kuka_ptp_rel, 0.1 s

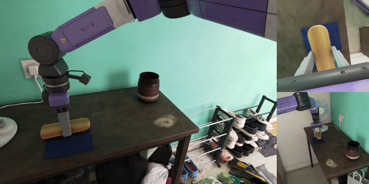R joints 51 100 -120 82 -74 62 -21, 868 -183 70, 0 0 -100, -71 70 0, 48. Torso joints 365. Camera 496 119 443, 33 -81 -48, -92 -40 4

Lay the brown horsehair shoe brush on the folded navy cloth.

PTP_REL {A1 -0.37, A2 -0.38, A3 -0.27, A4 -0.46, A5 -0.05, A6 -0.17, A7 1.00}
GRIP(40.2)
